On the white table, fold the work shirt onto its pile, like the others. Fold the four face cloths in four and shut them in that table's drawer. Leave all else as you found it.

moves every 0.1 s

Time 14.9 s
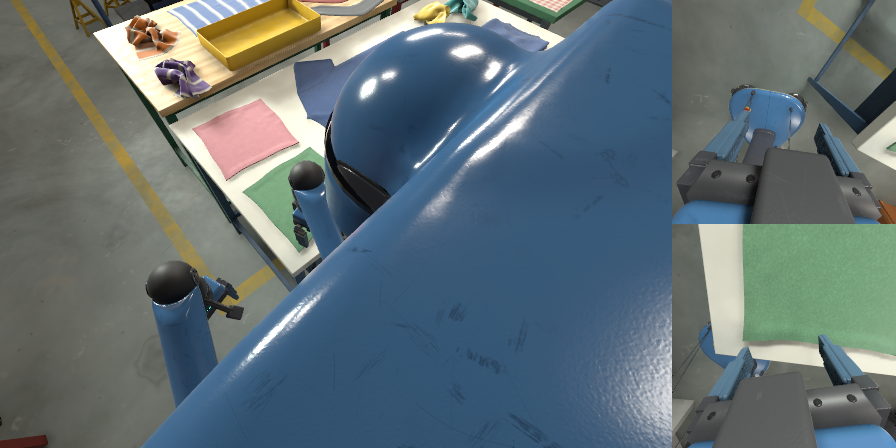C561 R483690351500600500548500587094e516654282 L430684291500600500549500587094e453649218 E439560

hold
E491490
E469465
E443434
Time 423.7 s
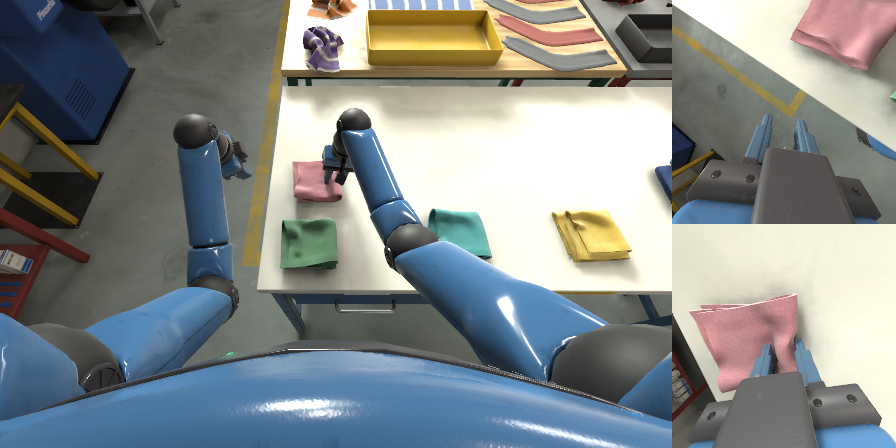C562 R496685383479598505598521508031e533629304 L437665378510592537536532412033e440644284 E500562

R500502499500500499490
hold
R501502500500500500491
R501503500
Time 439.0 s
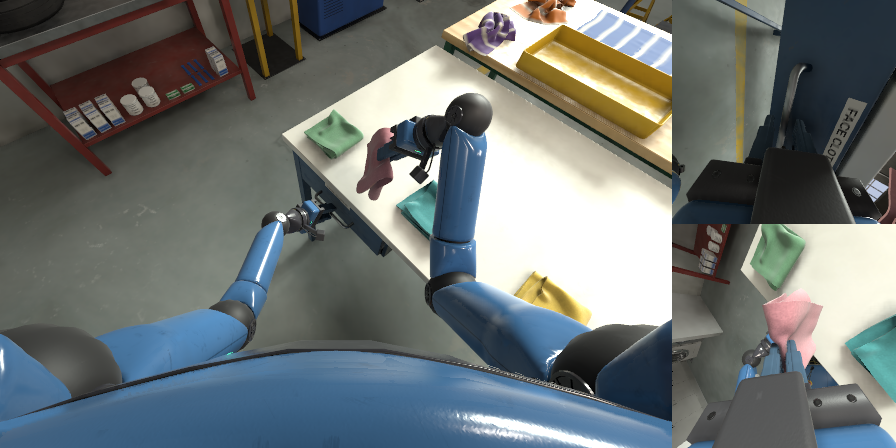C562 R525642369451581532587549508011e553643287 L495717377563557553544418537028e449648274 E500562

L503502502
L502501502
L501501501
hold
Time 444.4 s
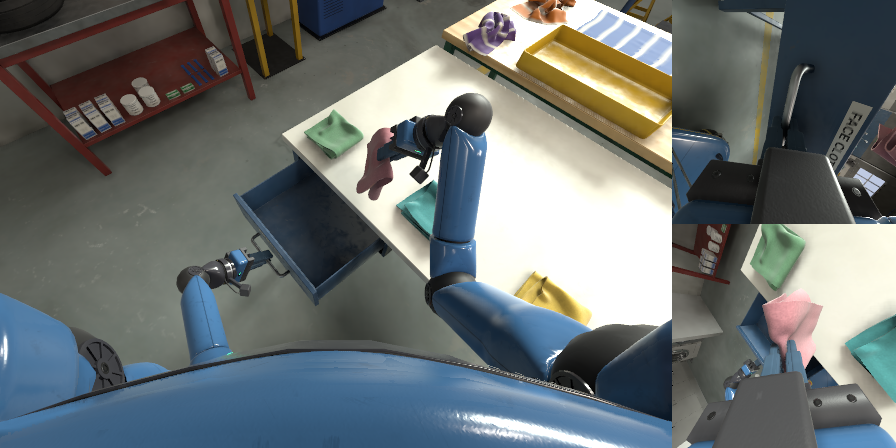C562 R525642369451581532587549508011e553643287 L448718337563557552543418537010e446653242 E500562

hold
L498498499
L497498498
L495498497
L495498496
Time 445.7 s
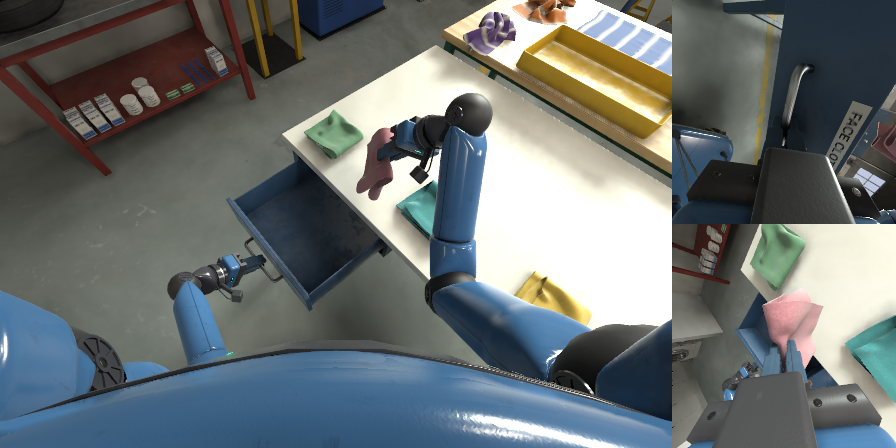C562 R525642369451581532587549508011e553643287 L443718333563557552543418537010e447653241 E500562

L494498496
L494498496
L495498496
L495498496
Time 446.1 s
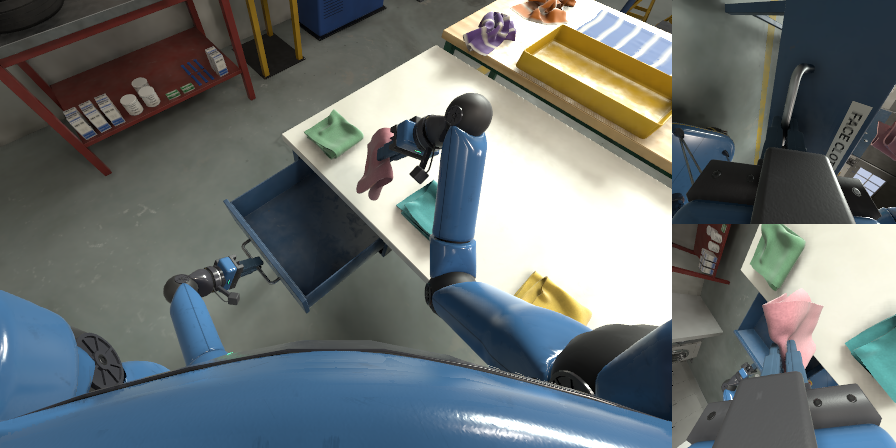C562 R525642369451581532587549508011e553643287 L441718331563557552543418537010e447653241 E500562

L494498496
L494498496
L495498496
L495498496
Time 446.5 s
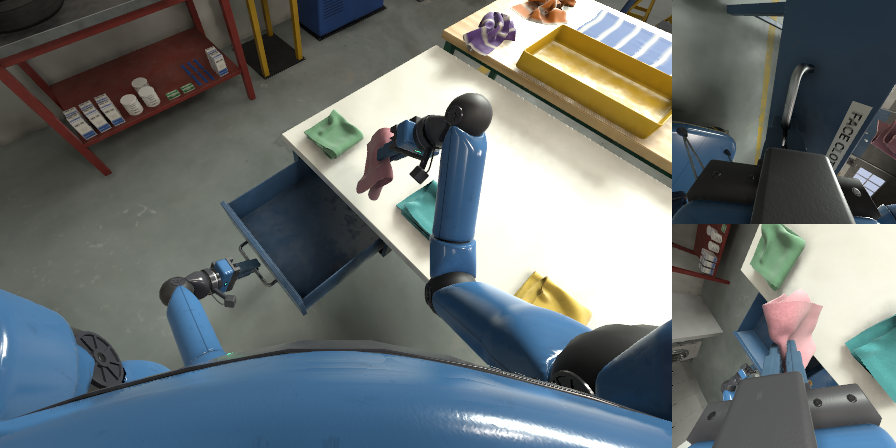C562 R525642369451581532587549508011e553643287 L439718330563557552543418537010e448653241 E500562

L495498496
L494498496
L494498496
L495498496
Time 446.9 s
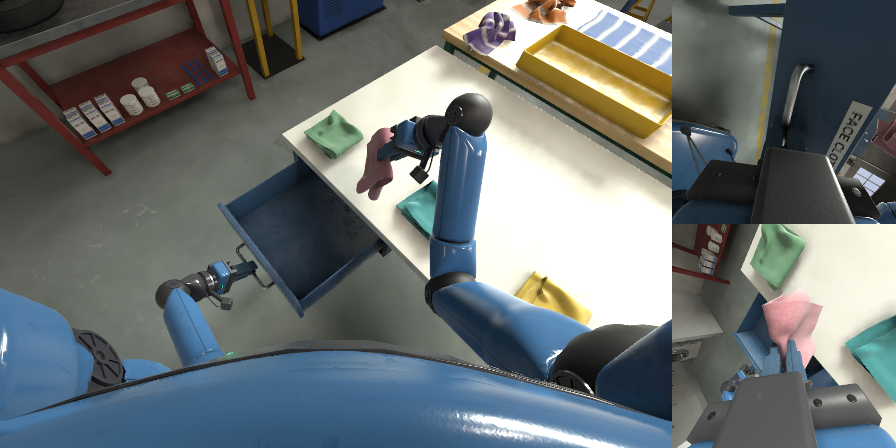C562 R525642369451581532587549508011e553643287 L437718328563557552543418537010e448653241 E500562

L495498496
L495498496
L495498496
L495498496
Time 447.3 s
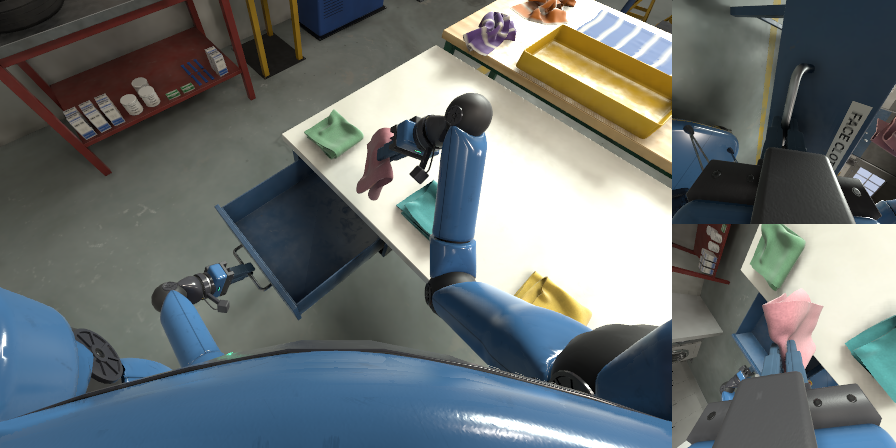C562 R525642369451581532587549508011e553643287 L435718326563557552543418537010e448653241 E500562

L494498496
L494498496
L495498496
L500499500
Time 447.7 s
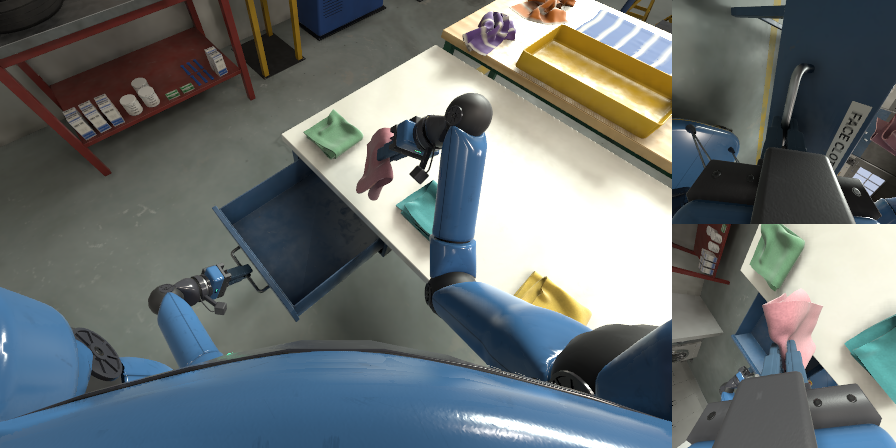C562 R525642369451581532587549508011e553643287 L434717325563557552543418537010e448653241 E500562

hold
hold
hold
hold
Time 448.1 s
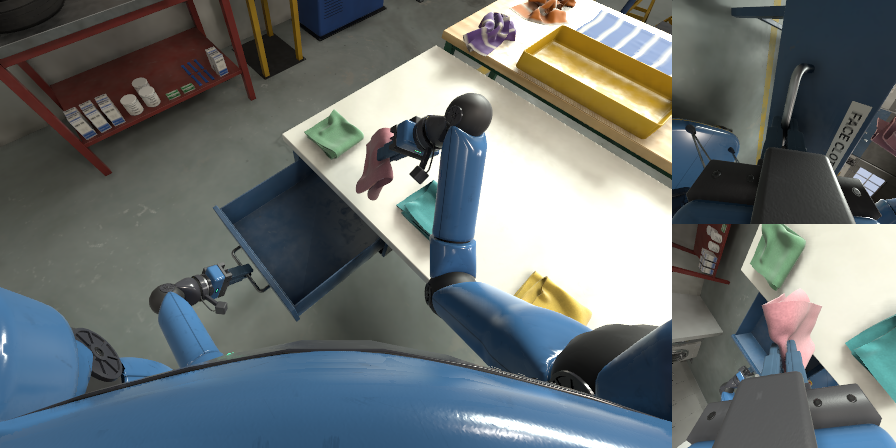C562 R525642370451581532587549508011e553643287 L434718326563557552543418537010e448653242 E500562

hold
hold
hold
hold
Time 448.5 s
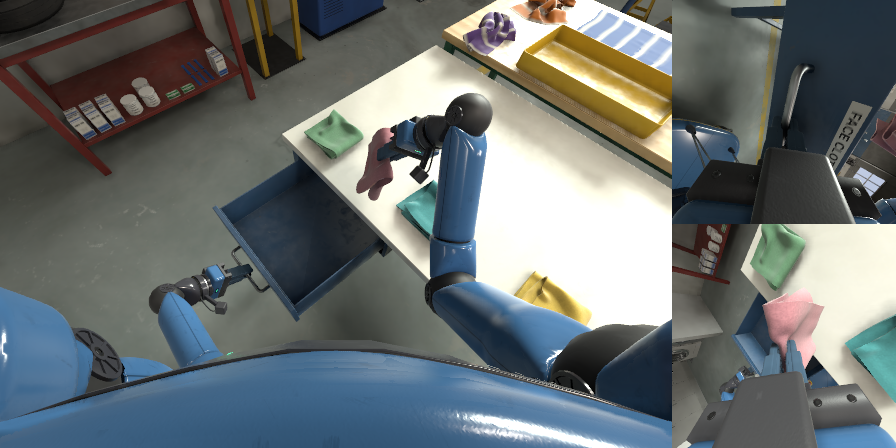C562 R525642369451581532587549508011e553643287 L434717326563557552543418537010e448653242 E500562

hold
hold
hold
hold
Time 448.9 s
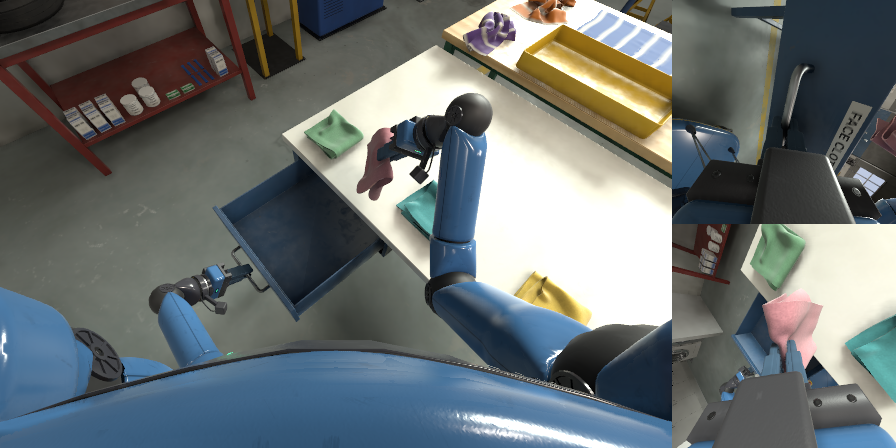C562 R525642369451581532587549508011e553643287 L434717326563557552543418537010e448653241 E500562

hold
hold
hold
hold
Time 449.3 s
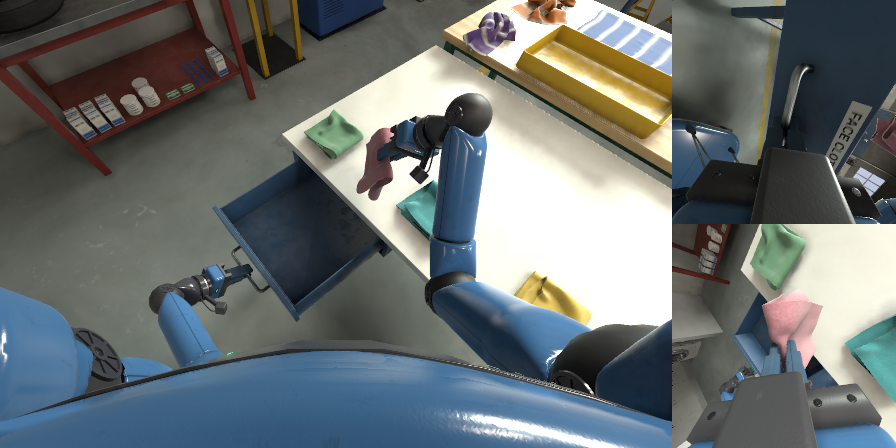C562 R525642369451581532587549508011e553643287 L434717326563557552543418537010e448653242 E500562

hold
hold
hold
hold
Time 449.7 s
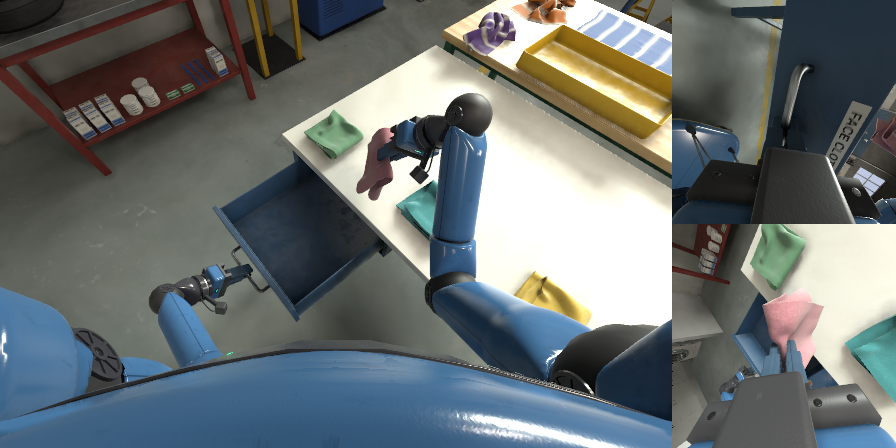C562 R525642369451581532587549508011e553643287 L434717326563557552543418537010e448653241 E500562

hold
hold
hold
hold
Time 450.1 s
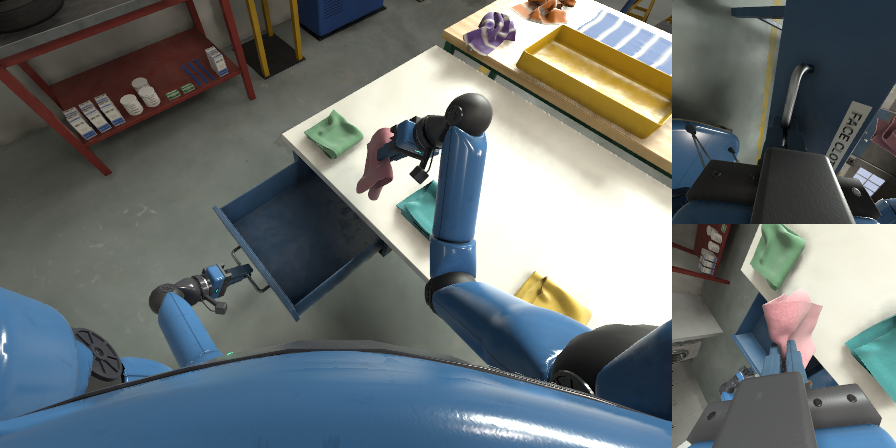C562 R525642369451581532587549508011e553643287 L434717326563557552543418537010e448653241 E500562

hold
hold
hold
hold
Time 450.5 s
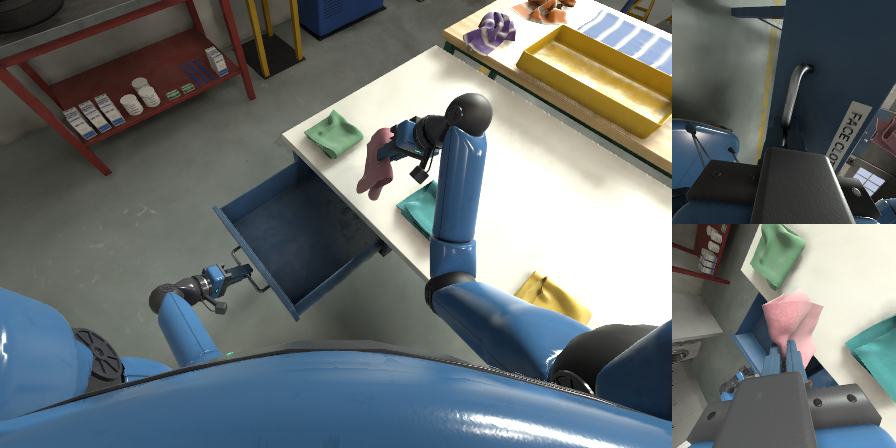C562 R525642369451581532587549508011e553643287 L434717326563557552543418537010e448653241 E500562

hold
L500499500500500500518
L499499500500500501500
hold
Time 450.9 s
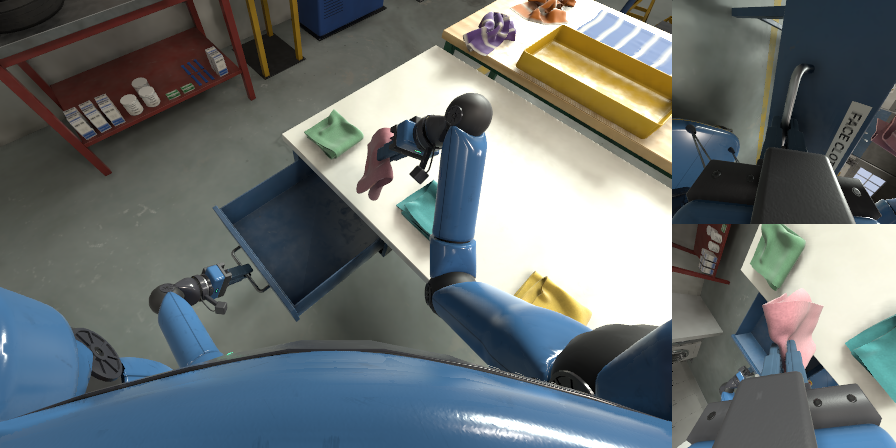C562 R525642369451581532587549508011e553643287 L434717326563557553544418537018e448653242 E500562

hold
hold
hold
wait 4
R492500501499503500500 L493496495498501501500
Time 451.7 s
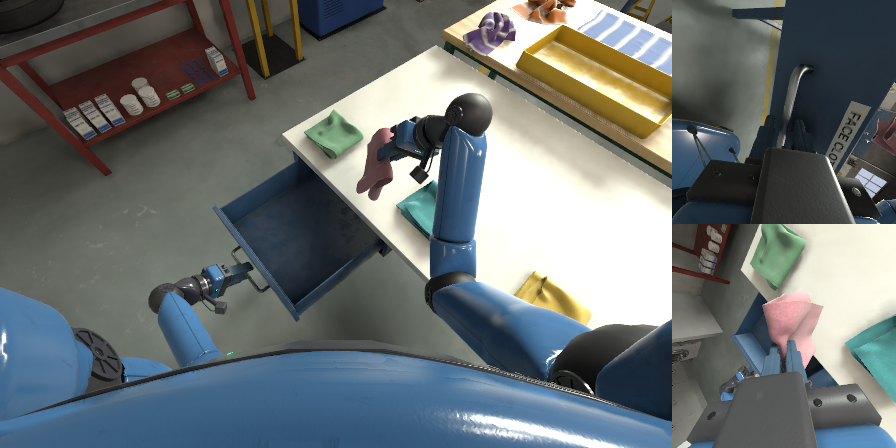C562 R525642370451581532587549508011e553643287 L434717325563558552544418537028e448653241 E500562

R484501501498507500500 L486491492497502503504
R474502501498510500500 L483484495497504507500
R467503501498512501500 L484480499497507510503
R464504500498511501500 L487477503499509512500
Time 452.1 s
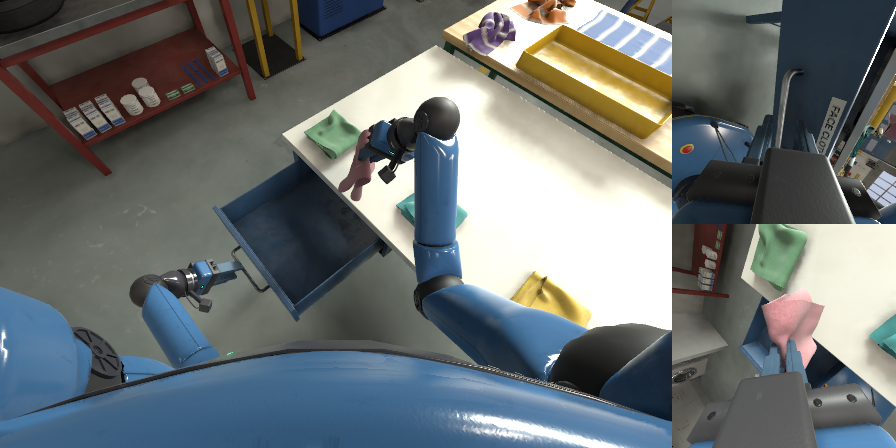C562 R513643370456582537586550492011e548643286 L427710324559567544557426537032e448653242 E500562

R463505499498510502500 L489476507502509514500
R463506499498510502500 L490475509503509514500
R464507498497509502500 L490475509503510514500
R465507499497509502500 L489475509504510514503
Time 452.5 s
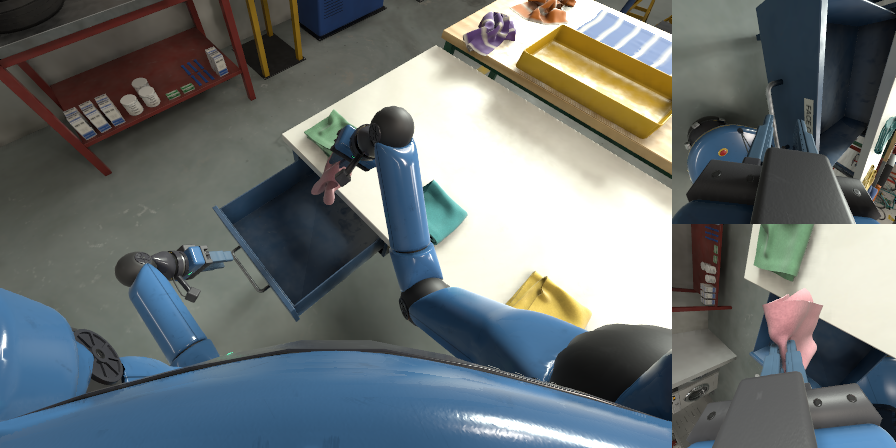C562 R496646370460583539583551478011e541644284 L422699328549578540576440524031e446653244 E500562

R466507500498509502500 L489476510504510514505
R469508501498510502500 L489477510503510515500
R472509504498510502500 L490478510503509515500
R476509507499508502500 L491479510503510514500
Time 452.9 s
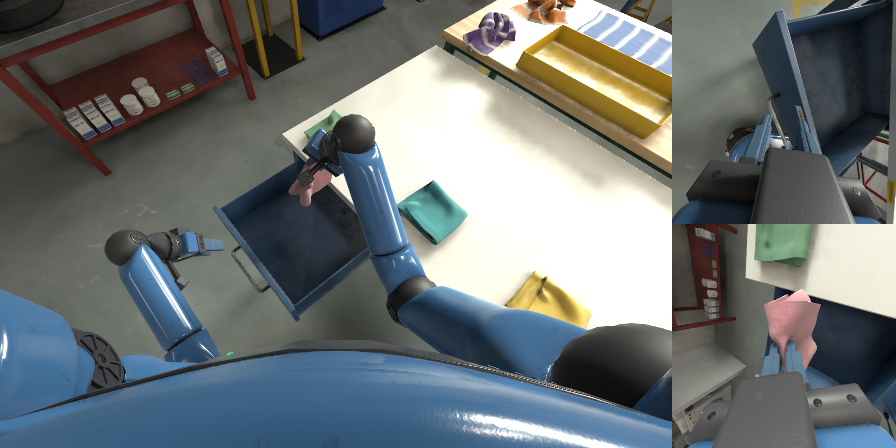C562 R484650370463583542578552466011e535643284 L418690331537585538589456510036e444653247 E500562

R480509508499507502500 L491481510503511514503
R482509509499507502500 L492482510503510513500
R482510510499507502500 L494483511502510513500
R483510510499506502500 L496483513502511514500
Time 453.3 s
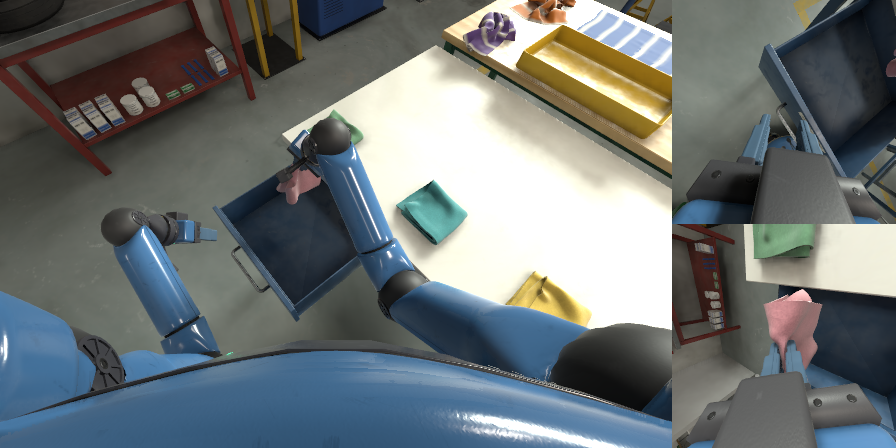C562 R474655375466583544572554456011e530641286 L414681337523591536597479492039e441653251 E500562

R484510510500506501500 L497484514502511514503
R485512511500506501500 L498484515502511513500
R485512511499506502500 L499485516502511513500
R486512510499507502500 L500486517502511514500
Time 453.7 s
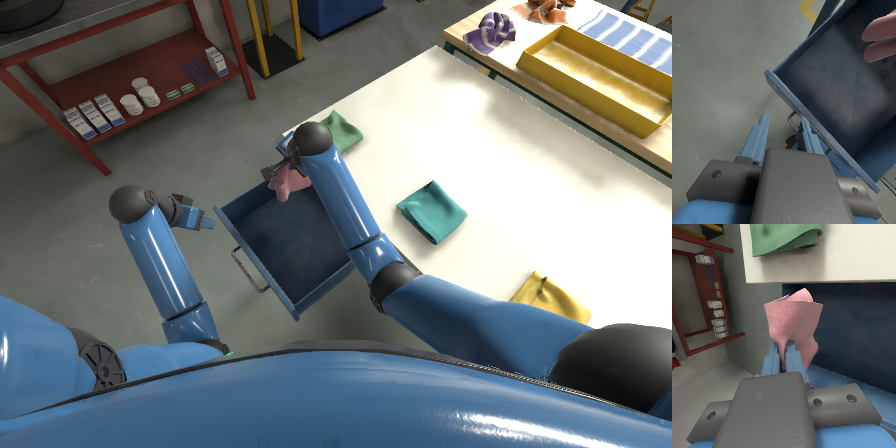C562 R467661380468583547567554449011e526638288 L413674344510593536597500474042e439652257 E500562

R486513510499507502500 L502486517502511514503
R487513511500506502500 L502487518503511513500
R489513511500506502500 L502488517503511513500
R492511509499505501500 L502491514502509511500
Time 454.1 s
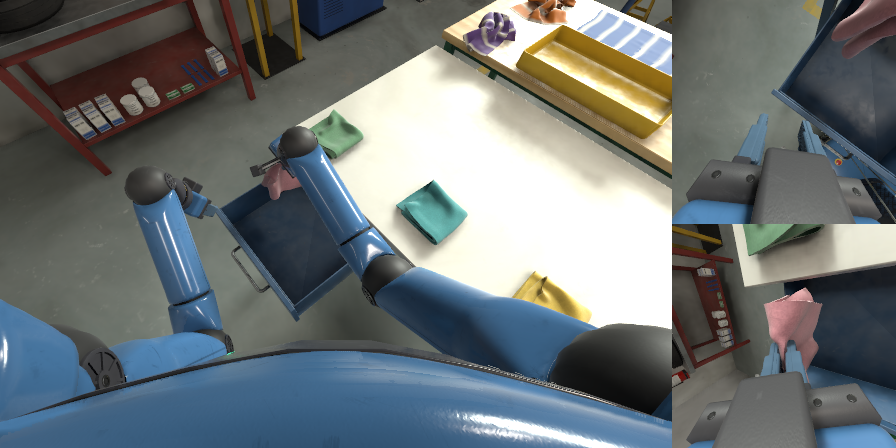C562 R462666384471582549561555443011e523635291 L414669351498592538590518460045e439651262 E500562

R495508506499503501500 L502494510501506507500
R497503503500502501500 L502497505500503503500
L501498501500501501504
hold
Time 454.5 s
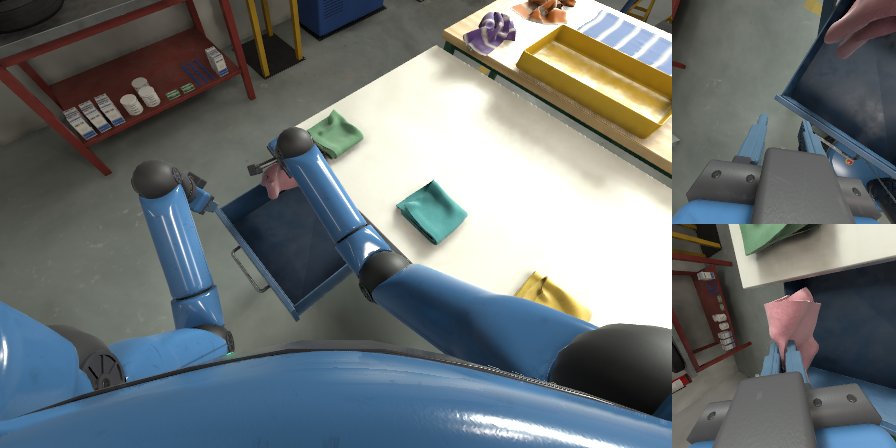C562 R460668386472582549558556441011e521634292 L414667354494592539586525455045e439651263 E500562

hold
L500500500
L500500500500500500497
L500500500
hold
L500500500500500500507
hold
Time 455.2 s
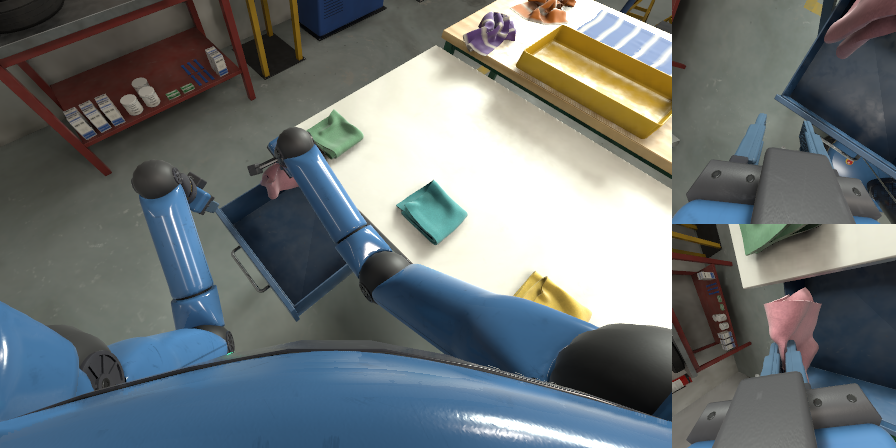C562 R461668386472582549559556441011e521634292 L414667354494592539586525455049e439651264 E500562

hold
hold
hold
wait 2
R501499501
